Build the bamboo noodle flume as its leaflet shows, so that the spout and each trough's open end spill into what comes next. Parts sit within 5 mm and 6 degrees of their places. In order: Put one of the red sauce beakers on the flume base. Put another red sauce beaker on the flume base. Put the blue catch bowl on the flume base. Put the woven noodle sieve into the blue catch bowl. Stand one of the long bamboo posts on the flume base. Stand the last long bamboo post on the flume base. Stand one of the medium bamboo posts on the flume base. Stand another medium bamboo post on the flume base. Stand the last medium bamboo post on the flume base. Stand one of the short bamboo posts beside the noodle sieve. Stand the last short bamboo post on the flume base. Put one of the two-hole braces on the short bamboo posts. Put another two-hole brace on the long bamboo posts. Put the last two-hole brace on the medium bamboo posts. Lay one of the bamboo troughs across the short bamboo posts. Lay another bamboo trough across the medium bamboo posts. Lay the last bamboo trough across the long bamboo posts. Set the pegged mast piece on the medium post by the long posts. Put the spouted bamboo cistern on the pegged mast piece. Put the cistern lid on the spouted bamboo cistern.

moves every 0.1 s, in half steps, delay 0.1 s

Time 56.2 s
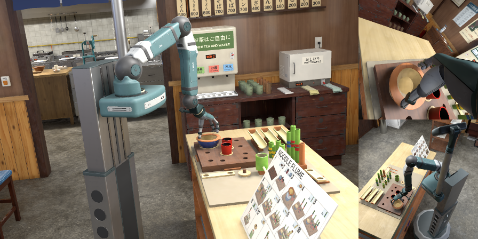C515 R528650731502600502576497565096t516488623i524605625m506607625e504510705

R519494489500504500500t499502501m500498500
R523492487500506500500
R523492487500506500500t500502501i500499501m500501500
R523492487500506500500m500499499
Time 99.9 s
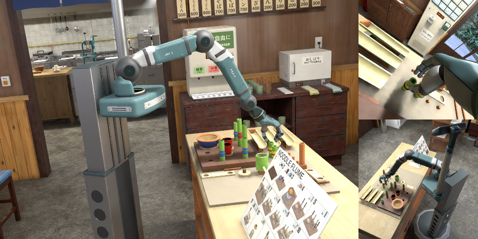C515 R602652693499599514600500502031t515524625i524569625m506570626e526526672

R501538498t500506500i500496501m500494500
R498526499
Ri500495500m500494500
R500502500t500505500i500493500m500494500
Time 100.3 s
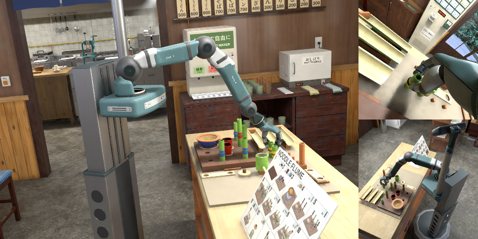C515 R602659693499599514600500502022t515529625i524566626m506565626e528533672

Rt500504500i500493500m500494500
Rt500500499i500499500m500497500
Rt500505499i499499499m500499499
Rt501510497i499497498m500498498
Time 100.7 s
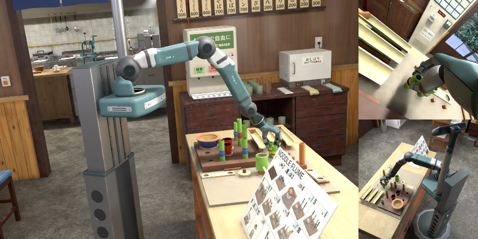C515 R602659693500599514600500502018t515529625i524562626m506561626e528533672

Rt501513496i499495498m500496497
R500496500t501511497
R500480500t501511497i499494498m500494498
R500460500
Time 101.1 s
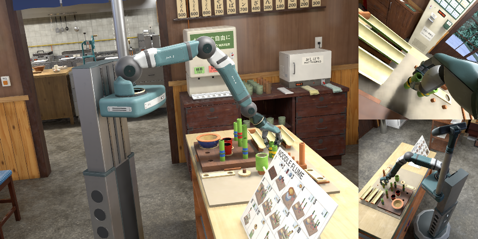C515 R602659693499599514600500502016t515531624i524563625m507562625e528533672

R499432502
R494410505500498500500
R487398510
R481400518500496500500
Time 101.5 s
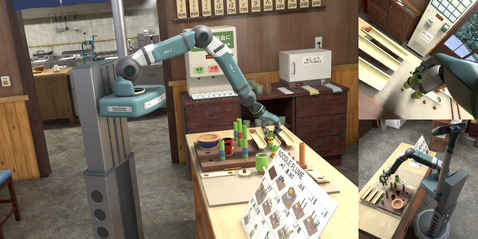C515 R601640694500599514600500503016t515531624i524562625m507561625e523516671

R469418529500494500500
R458444541499490502500
R441468550499488502500
R426484556499486502500
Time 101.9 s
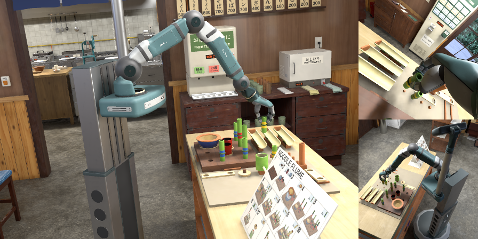C515 R594627700499599514600500508016t515531624i524562625m507561625e517505673

R412492551500486500500
R403492543502486501500
R395492537500488503500
R393492530500486503500
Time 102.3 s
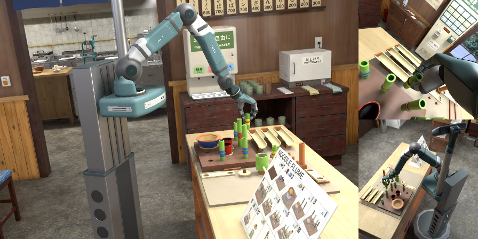C515 R574625710498599513598500518016t515531624i524562625m507561625e510497678

R393494523500486500500
R391494516500488500500
R391492506500488503500
R393492498500490503500
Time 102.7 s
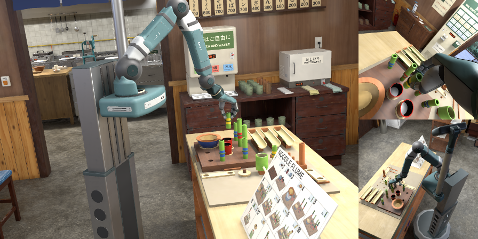C515 R551623713497599513596499527016t515531624i524562625m507561625e502489682

R403500488500492500500
R418510482
R436536481500498503500
R451562485499498502500
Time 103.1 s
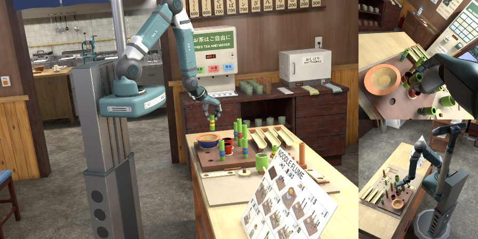C515 R532624710496599513595499532016t515531624i524562625m507561625e497485683

R467584490499498502500
R479590494
R488572496
R497548498
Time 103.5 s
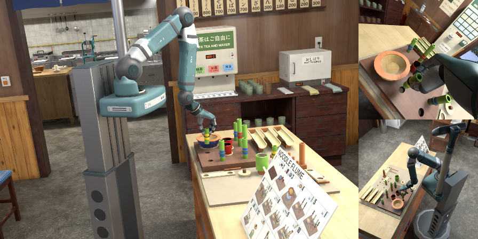C515 R525642707495599513594501533016t515531624i524562625m507561625e507500690

R498528499
R500516500
R500512500
R500512500
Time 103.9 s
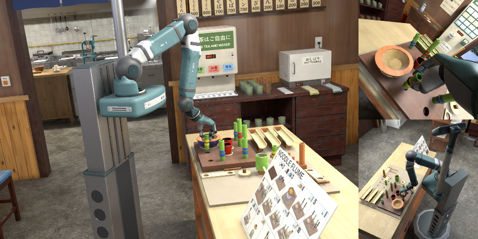C515 R525648707495599513594500533016t515531624i524562625m507561625e511508693

hold
R500502500
hold
hold
R501504496
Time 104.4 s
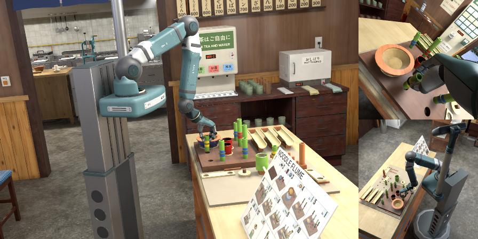C515 R525649707495599513594500533016t515531624i524562625m507561625e512510693

R502510494500502500500
R501512496
R500514497
R500516500498498499500
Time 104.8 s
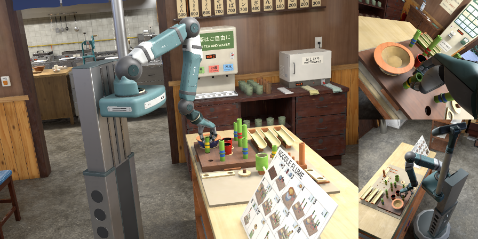C515 R525651706495599513595501532016t515531624i524562625m507561625e513512693

R499520502498496499500
R498522503495492496500
R498522503495488494500
R498516503496490495500
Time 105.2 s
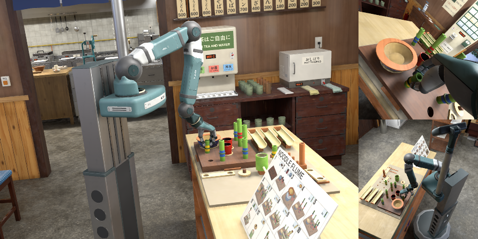C515 R525656707497599510593499537016t515531624i524562625m507561625e514516694

R499508502497494498500
R497504500498496499500
R499504502498498499500
hold
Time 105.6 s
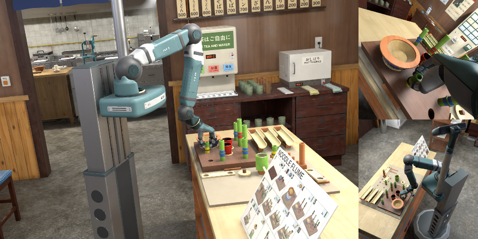C515 R525658707498600508591498541016t515531624i524562625m507561625e515519695

hold
R498500499500500500500
hold
R500500500t500508498i499496499m499496498
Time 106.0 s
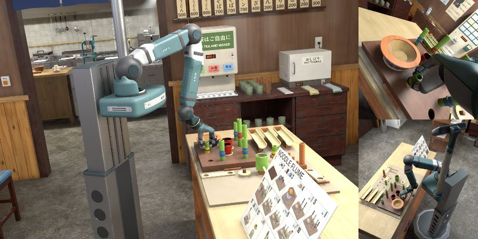C515 R525658707498600508591498541016t515531624i524562625m507561625e515519696

Rt500503500i500499500m500499500
R500498500t500499500i500501500m500501500
Rt500497500i500503500m501503500
Rt500495500i500505500m500505500
Rt500492500i500508500m500510500
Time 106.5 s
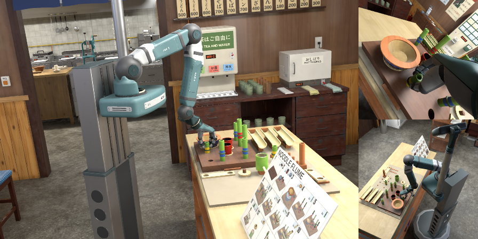C515 R525658707498600508591498541021t515529624i524565625m507563625e515519696

Rt500495500i500506500m500507500
Ri500503500m500504500
R500496500
R500478500
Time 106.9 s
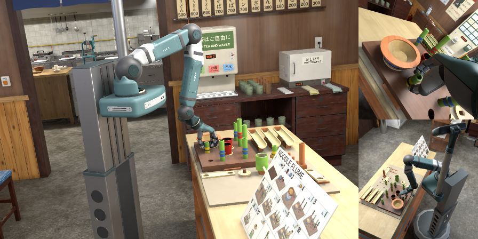C515 R525658707498600508591498541033t515523624i524571625m507571625e515519696

R501456498
R504440498
R514436495497500500500
R534448489496502499500
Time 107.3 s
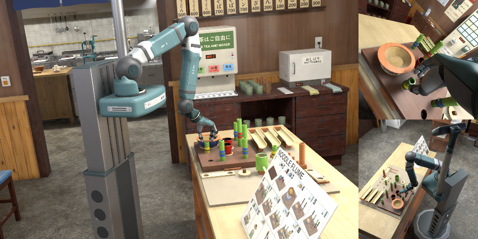C515 R525648707498600508591498541033t515523624i524571625m507571626e512510694

R558464481496506499500i500499500m500499500
R583480478494508501500
R600492482492506501500t500501500
R607498492490502500500
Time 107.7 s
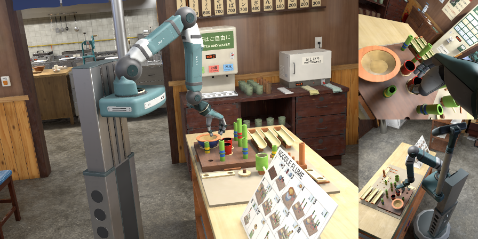C515 R540641703499600504593500537032t515523624i524570625m507570625e510501686

R607500502490498500500
R609500509490494500500
R609500514490492500500
R609498514490492500500
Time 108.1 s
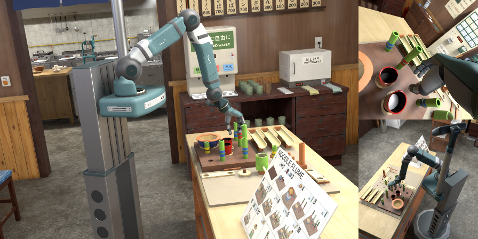C515 R563641705498600496592503540031t515524624i524570625m507570625e513503682

R608498508490492500500
R605498493490494500500
R599498473492498501500
R584500451493502499500
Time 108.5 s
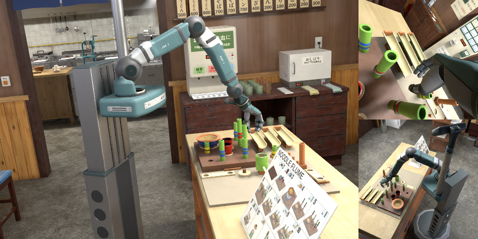C515 R586641705497599488590508544031t515524624i524570625m507570625e518511680

R568502429493506499500
R550506412496508499500
R538514408496510499500
R528528425497510500500
